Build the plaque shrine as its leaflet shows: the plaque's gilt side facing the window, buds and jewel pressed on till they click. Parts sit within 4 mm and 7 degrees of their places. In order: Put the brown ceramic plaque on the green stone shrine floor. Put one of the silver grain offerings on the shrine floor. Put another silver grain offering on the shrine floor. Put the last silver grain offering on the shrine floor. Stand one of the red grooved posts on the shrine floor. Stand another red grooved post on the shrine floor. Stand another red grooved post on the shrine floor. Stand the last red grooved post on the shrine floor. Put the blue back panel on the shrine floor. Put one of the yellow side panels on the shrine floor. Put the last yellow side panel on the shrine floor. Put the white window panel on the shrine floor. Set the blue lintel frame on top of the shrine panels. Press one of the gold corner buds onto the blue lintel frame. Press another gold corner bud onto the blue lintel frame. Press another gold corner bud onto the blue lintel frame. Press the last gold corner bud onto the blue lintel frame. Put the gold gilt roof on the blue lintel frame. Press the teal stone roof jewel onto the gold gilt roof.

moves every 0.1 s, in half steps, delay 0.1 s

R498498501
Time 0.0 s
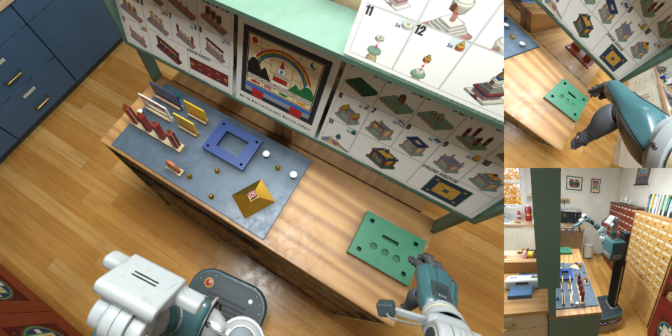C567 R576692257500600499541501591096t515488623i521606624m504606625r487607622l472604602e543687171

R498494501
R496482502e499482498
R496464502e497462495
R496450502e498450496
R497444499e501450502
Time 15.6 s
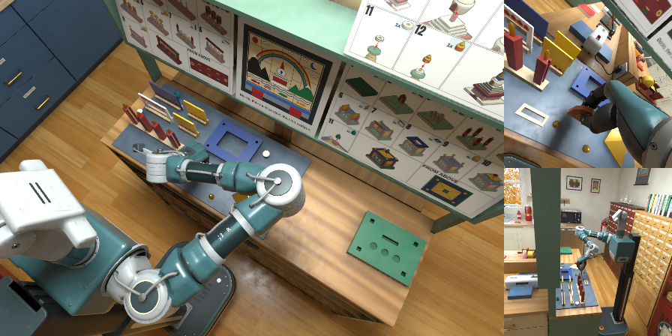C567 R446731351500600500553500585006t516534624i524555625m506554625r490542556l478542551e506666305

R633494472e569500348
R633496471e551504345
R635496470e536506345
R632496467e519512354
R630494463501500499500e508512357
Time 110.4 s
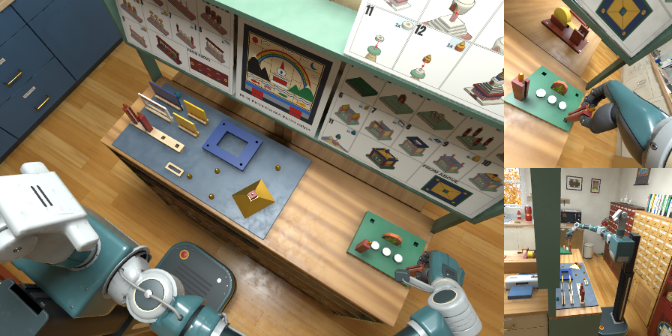C567 R598722268500600499554500584015t514532625i523561625m506562625r490543556l478541551e513676210

R493504496
R494504497
hold
R496502502
hold
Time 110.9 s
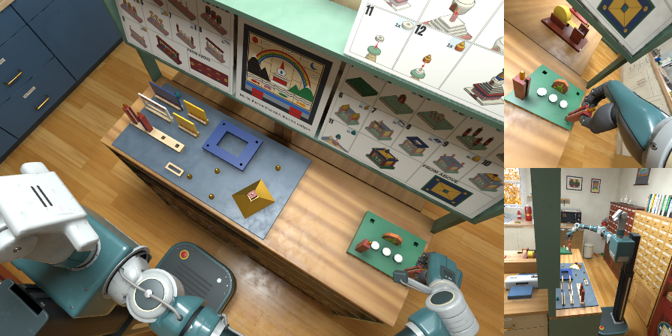C567 R597723267500600499555500584015t514532625i523561625m506562625r490543556l478541551e513676209

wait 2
R496498499
R497500500499500499500
R496504502
R496504502
R496504499
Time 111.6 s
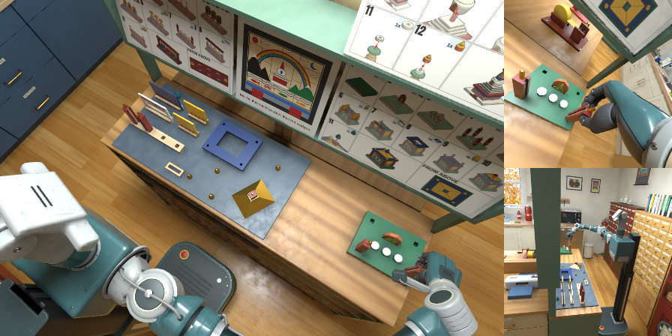C567 R597724267500600499555501584015t514532625i523561625m506562625r490543556l478541551e513676210

R496502499501500499500
R497504500
R497504500
R497506500
R494506500
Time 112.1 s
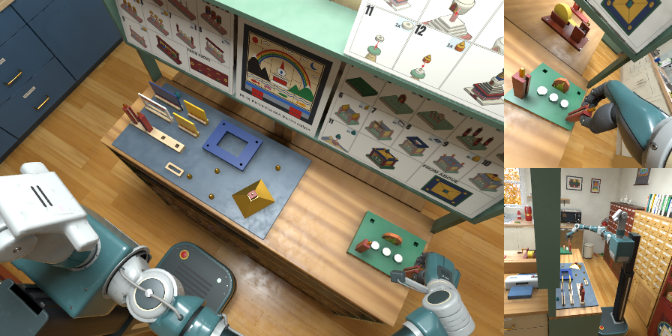C567 R597726267501600499555500584015t514532625i523561625m506562625r490543556l478541551e512676209

R494506500
R496506499
R497506500
R497506500
R497508500
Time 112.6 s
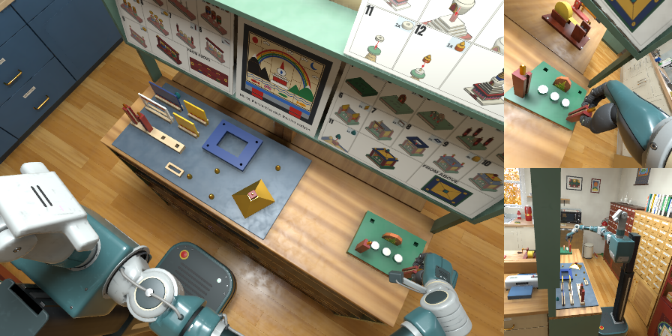C567 R597728267501600499555500584015t514532625i523561625m506562625r490543556l478541551e512676209

R496508499
hold
R497500500
hold
hold
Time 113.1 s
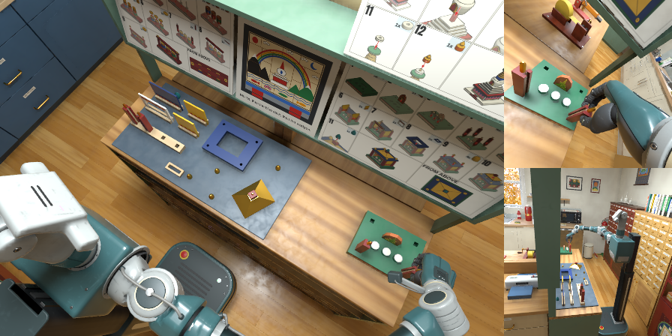C567 R597730267501600499555500584015t514532625i523561625m506562625r490543556l478541551e512676209

R494498500
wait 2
Rt501511497i499495499m500494498
R497498500t500499500i500499500m500499500
Ri500501500m500501500
Rt500499500i500502500m500502500
Rt500499500i500503500m500503500
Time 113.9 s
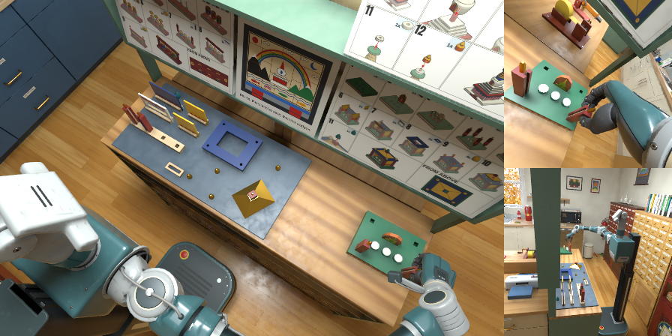C567 R597730267501600499555500584018t514530625i524562626m506562626r490543556l478541551e513676209

Rt500498500i500503500m500503500
Rt500491500i500508500m500508500r500499504l500500502
Rl500499503
Rt501494500r500498507l500498506
hold
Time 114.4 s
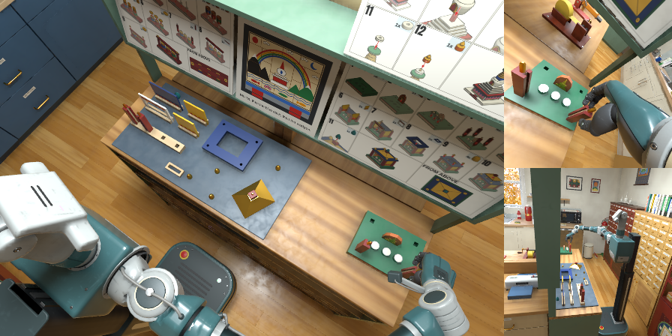C567 R597730267501600499555500584032t514523625i524570626m506570626r490542559l478541553e513676209

Ri500501500r499500504l500500503
Rr500500502l500500502
Rr500500502
hold
R496490499r500500502l501500501
R496476499r500499501
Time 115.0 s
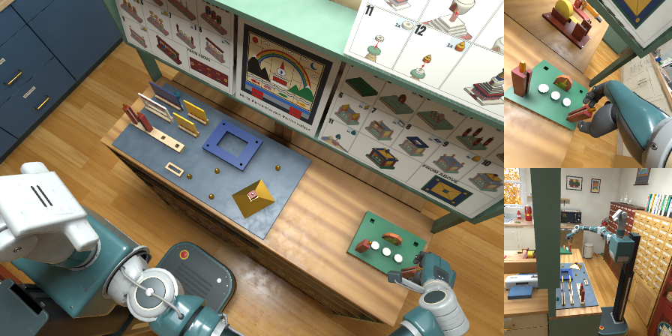C567 R597730267501600499555500584036t515521625i524572626m506572626r490541565l478539558e513676209

R493464502
R487460505
R475460515500498500500
R457464525500494500500
R436470539500486500500
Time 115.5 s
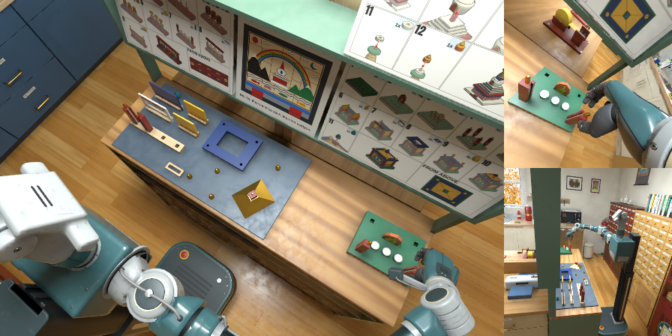C567 R594721269501600499554500584036t515521625i524572626m506572626r490540566l479539559e512675208

R415474549500478500500
R396480564500468500500
R381484575500460500500
R372488581500452503500
R371490582500448503500
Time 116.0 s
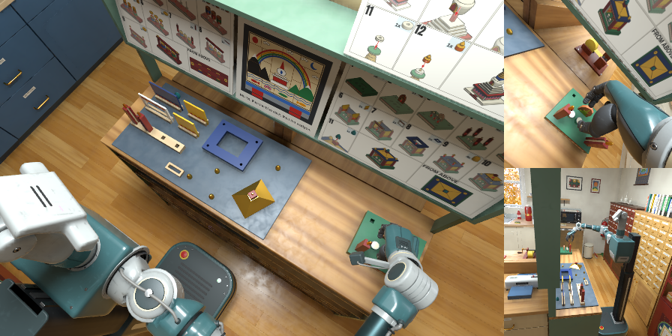C567 R570716285502600499530500595036t515521625i524572626m506572626r490540566l479539559e508675202

R372492581501446501500
R375492578501444501500
R378492578501444501500
R379494576499444501500
R379494576499444501500
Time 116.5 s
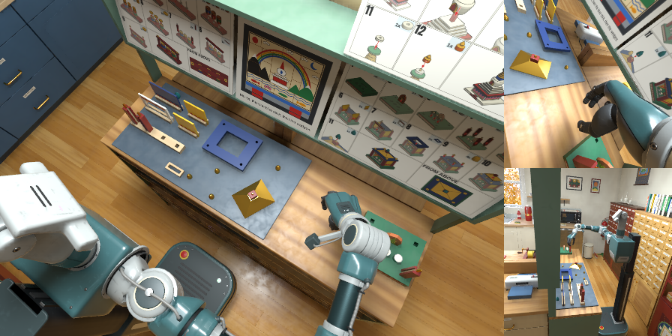C567 R538714304501600500482500598036t515521625i524572626m506572626r490540566l479539559e511675207

R378492578500444503500
R375492578501444501500
R372492581501446501500
R370492581500448500500
R370492581500452500500
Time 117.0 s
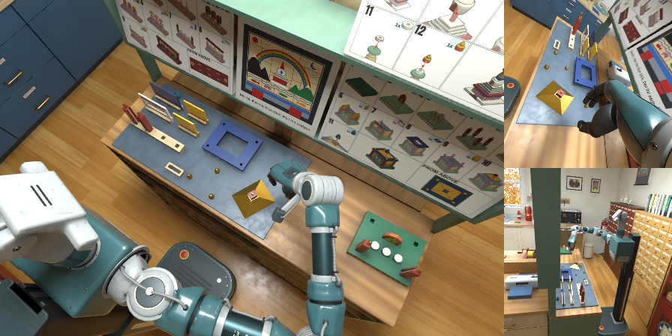C567 R506712325501600500438500578036t515521625i524572626m506572626r490540566l479539559e520678225

R371492579500456500500
R371492579500462503500
R397494563500474503500
R446496531500488500500
hold
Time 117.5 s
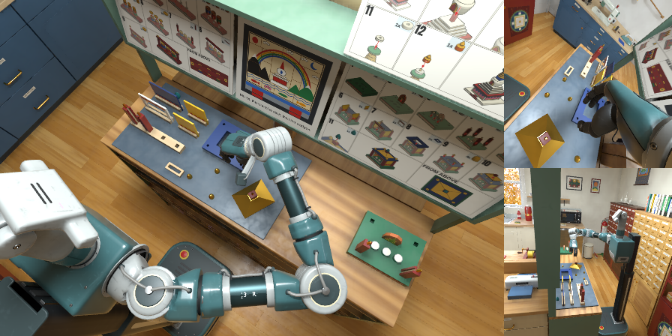C567 R477711343500600499416500554036t515521625i524572626m506572626r490540566l479539559e524681257

hold
hold
hold
hold
R497502503
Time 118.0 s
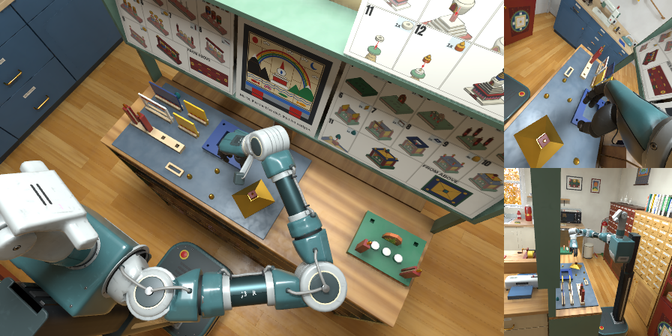C567 R477711343500600500416500554036t515521625i524572626m506572626r490540566l479539559e524681259

hold
Re502436483
Re501426484
hold
R489500503
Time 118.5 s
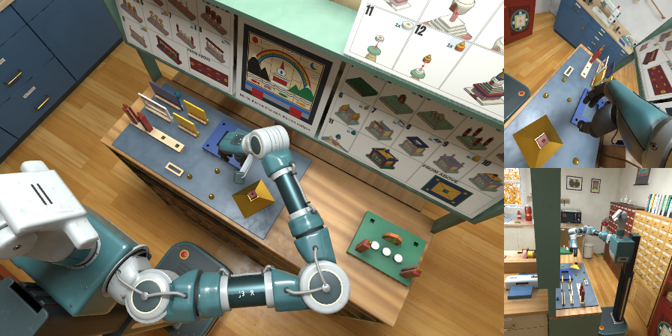C567 R477711343500600500416501554036t515521625i524572626m506572626r490540566l479539559e524672257

R447496533
R399494564
R370492581e479476620
R368492582
R370490578
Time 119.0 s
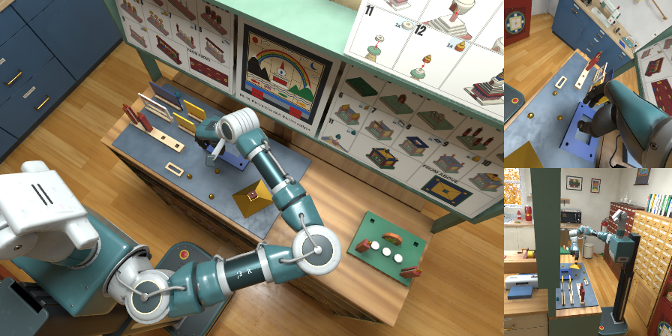C567 R457710356501600499416501554036t515521625i524572626m506572626r490540566l479539559e522669274

R370492578501500501500e443480622
R370492581e430480621
R370492581e420482614
R370492581e410486608
R372494581e397484601
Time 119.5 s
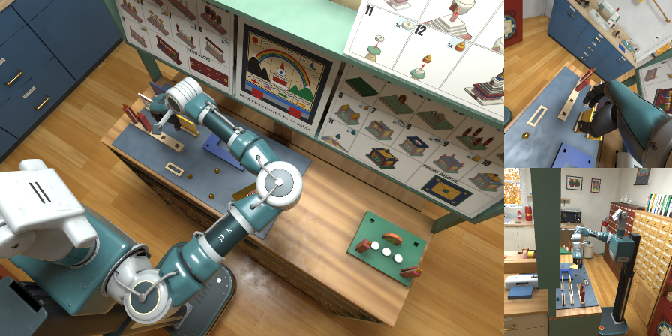C567 R424708377500600499415501553036t515521625i524572626m506572626r490540566l479539559e505663306

R374496579
R379500576
R390504567
R407512558e401508553
R427518546
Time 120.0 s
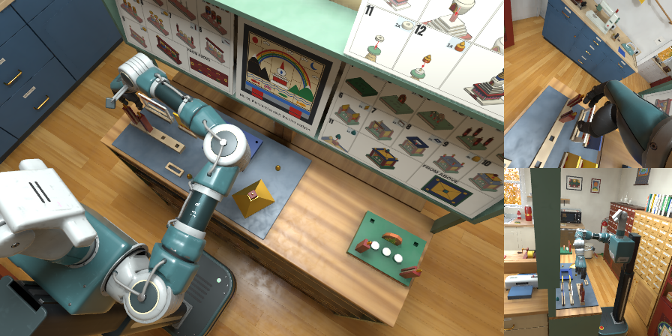C567 R393708396500600499415501553036t515521625i524572626m506572626r490540566l479539559e477662328

R443522537
R461526527
R474526516
R483528509
R490528505
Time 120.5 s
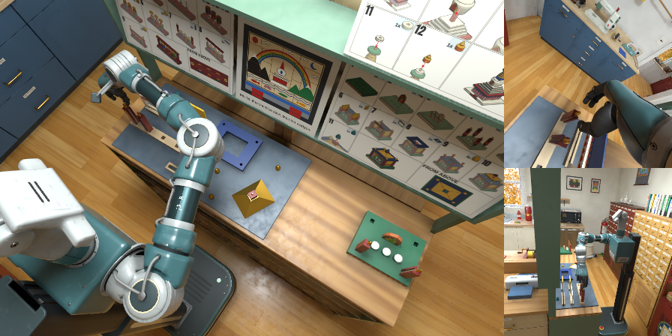C567 R381715404500600500416500554036t515521625i524572626m506572626r490540566l479539559e461666335

R496522502
R499516499
hold
R500502497
hold
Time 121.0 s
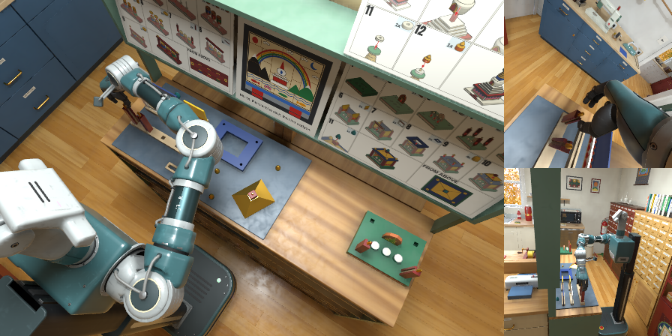C567 R380719404500600500416500554036t515521625i524572626m506572626r490540566l479539559e459669335

R500500497
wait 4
R501498496
R503498494
R503498494
R501498496
hold
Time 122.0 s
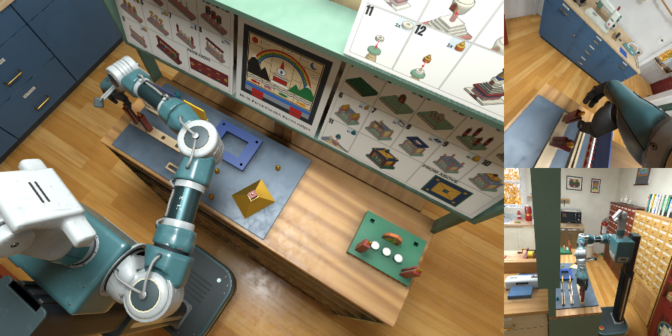C567 R380719404500600500416500554036t515521625i524572626m506572626r490540566l479539559e460669335

hold
R499518499
R499538499
R499546499
R501538499e500536503
R500526497
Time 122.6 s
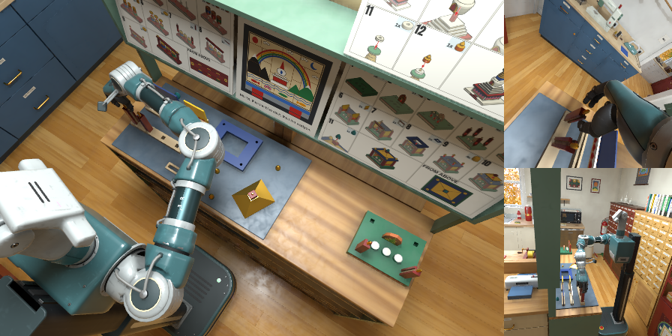C567 R380725404500600500416500554036t515521625i524572626m506572626r490540566l479539559e460673335

R500516497
hold
R500502497
hold
hold
hold
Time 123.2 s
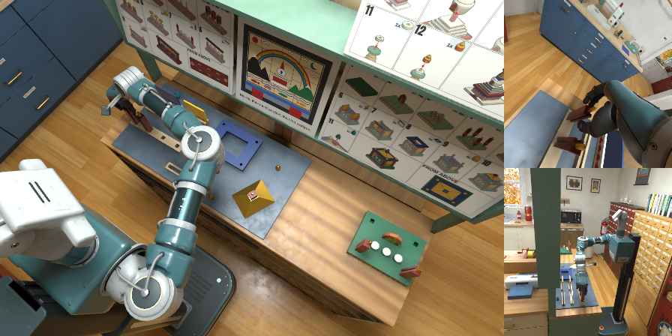C567 R380730404500600500416500554036t515521625i524572626m506572626r490540566l479539559e460677335

R499500499t500507500i500494500m500494500
R497500500
Rt500507500i500494500
Rt500506500i500494500m500494500
Rt500506500i500494500m500494500
Rt500506500i500494500m500494500
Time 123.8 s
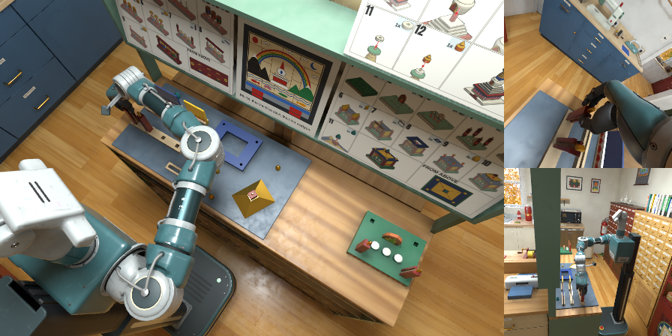C567 R380730404500600500416500554020t515530625i524564626m506564626r490540566l479539559e460677336

Rt500502499
Rt500506498i500497499m500498499
Rt501511496i499496498m500496497r500500498l500500498
Rt501514496i499496498r500500497
Ri499494498m500495497l501500497
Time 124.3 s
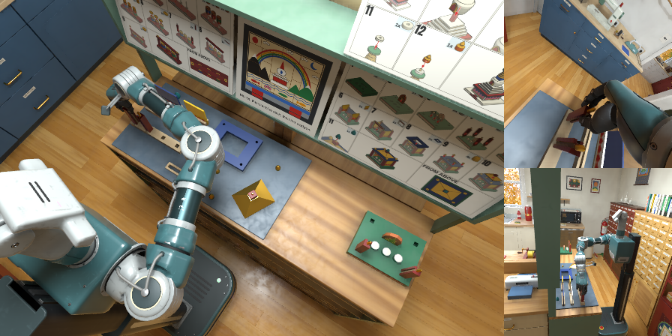C567 R380730404500600500416500554016t515532625i524562626m506562625r490540565l479540558e460677336

Rm500494498r500500497
Rt501511497r500500497l501501498
Rl500500498
R499496499t501514496i499493498m499493498r500500497l500500498
R500484497t502520493i498490497m499490496l500500498
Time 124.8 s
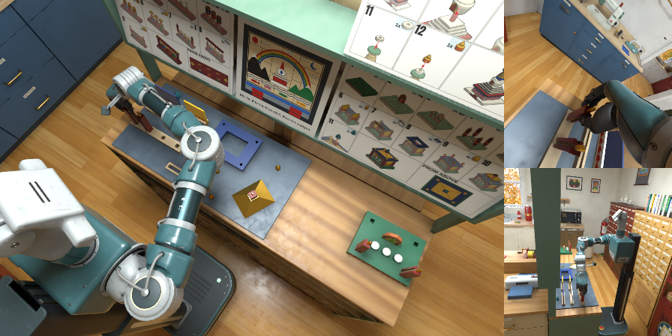C567 R380730404500600500416500554015t515532624i524562626m507562625r490540561l479540555e460677336

R498472496t502521493i498489497r500501497l500501498
R497464492l500501498
R492464485
R488460469r499501499l500501499
R486456454500502500500
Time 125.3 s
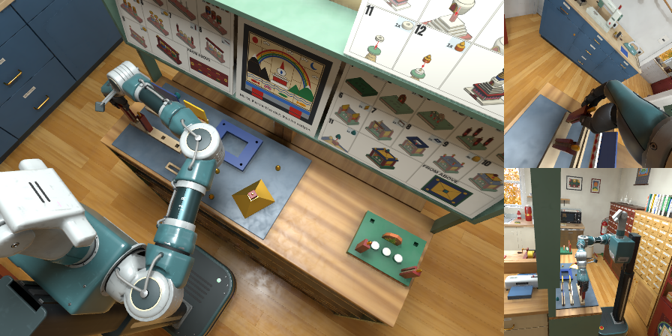C567 R379722402500600500416500554014t515532624i524561626m506562625r491540558l479541552e460673335

R499450434500506500500
R526448420500512500500r500501499l500500499e567442469
R574462418500518500500e596448453
R614482426497522500500e615462435
R636498430497526500500r500502499
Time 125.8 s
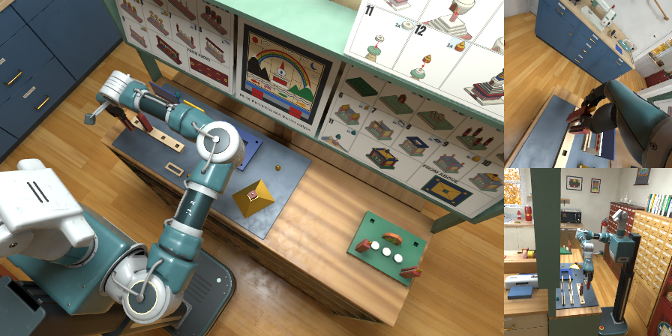C567 R387712385500600501421500562014t515533624i524561626m506562625r490542556l478542551e474661329

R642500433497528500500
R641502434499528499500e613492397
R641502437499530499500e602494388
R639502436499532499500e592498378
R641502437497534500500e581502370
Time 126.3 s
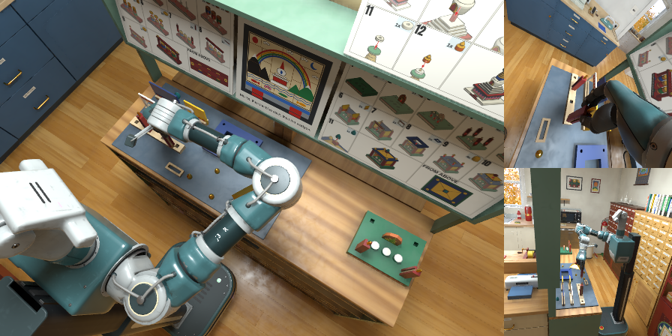C567 R424711369500600501440499580014t515533624i524561626m506562625r490543556l478541551e504657305

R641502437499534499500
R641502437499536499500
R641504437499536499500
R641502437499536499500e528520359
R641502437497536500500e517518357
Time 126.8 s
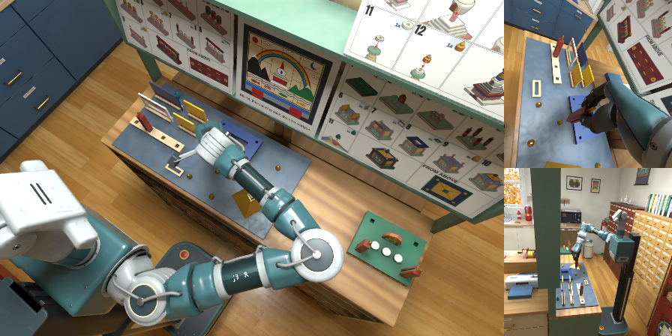C567 R461712353499600501468499595014t515533624i524561626m506562625r490543556l478541551e521660270

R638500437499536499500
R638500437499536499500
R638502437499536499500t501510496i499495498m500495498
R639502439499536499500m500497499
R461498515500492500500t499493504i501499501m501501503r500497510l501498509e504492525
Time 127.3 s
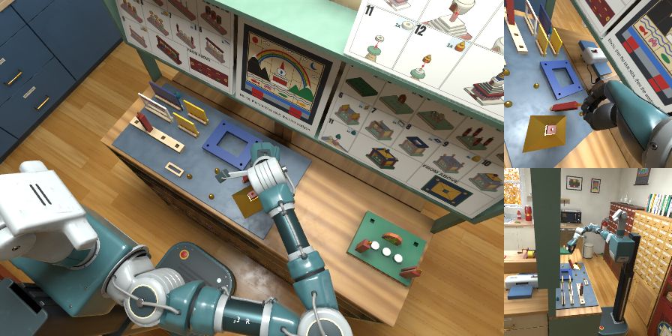C567 R497712337499600500499500600000t516546620i523555624m506554622r490543556l478541551e522667236

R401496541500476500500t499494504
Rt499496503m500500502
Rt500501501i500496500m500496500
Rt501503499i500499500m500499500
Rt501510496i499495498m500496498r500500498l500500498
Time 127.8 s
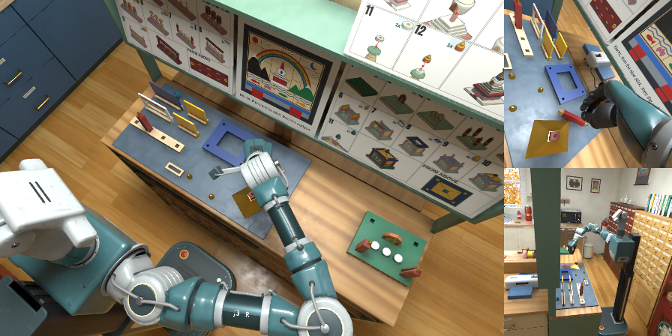C567 R489712340499600500492500600000t515542624i524553625m506553625r490540566l479539560e523666240

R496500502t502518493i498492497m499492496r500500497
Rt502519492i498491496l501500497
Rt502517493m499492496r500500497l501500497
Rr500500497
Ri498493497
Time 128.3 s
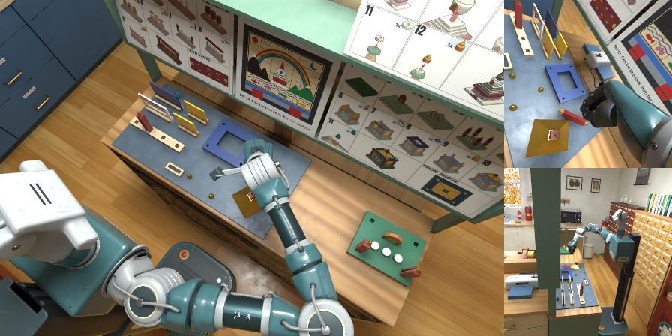C567 R489712340499600500492500600000t515546623i524551625m506551624r490540562l479539556e523666240

Rt501507497i500502501m499492495
Rt500485504i500520505m499486480r500500501
Rt498460504i496540503m500488464r500500502l500500501
Rt498452502i495543500m501494460l500500502
Rt499458498i491535495m501503471r500500502l500499503
